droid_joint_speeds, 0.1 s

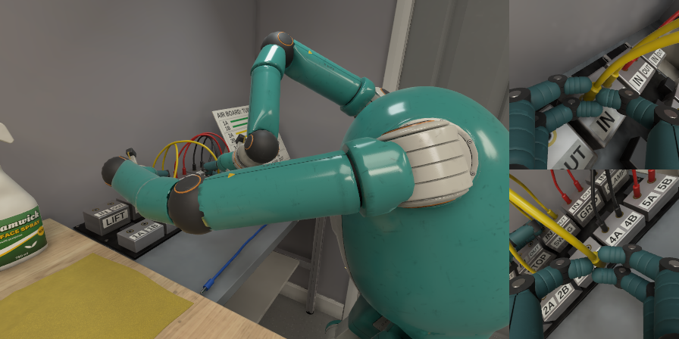R joints 139 19 -113 110 -100 93 91, 468 -45 976, 66 -50 -56, -74 -54 -39, 0, tips 0 -9 130, 12 12 131, -12 5 130. L joints 86 28 -55 47 -57 47 -136, 685 -66 928, 23 -87 -44, -86 -39 32, 0, tips 0 10 130, 12 -10 131, -12 1 126. Torso joints 443. Base. Camera 178 650 1262, 24 -91 -33, -96 -26 3

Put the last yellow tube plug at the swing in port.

[0.00, 0.00, 0.00, 0.00, 0.00, 0.00, 0.00, 1.00, 0.000, 0.000, 0.000, 0.000, 0.000, 0.000, 0.000, 0.000, 0.000, 0.02, 0.02, -0.01, 0.04, -0.01, 0.00, 0.05, 1.00, 0.000, 0.078, 0.059, 0.000, -0.076, 0.083, 0.000, -0.014, 0.020, 0.000, 0.000, 0.000, 0.00]
